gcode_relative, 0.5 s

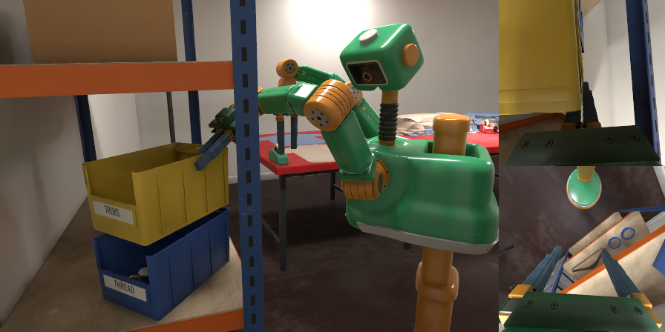R 329 9 198, 0 0 -100, 0 100 0, 80. L 312 448 249, 5 90 -43, -100 4 -3, 3. Camera -84 924 390, 50 -83 -24, -86 -51 -3

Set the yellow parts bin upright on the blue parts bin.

T1 G91 G1 X0.4 Y-0.3 Z-0.1
T2 G91 G1 X-2.0 Y0.8 Z-10.5 A-0.1 B0.0 C0.2 S0.0
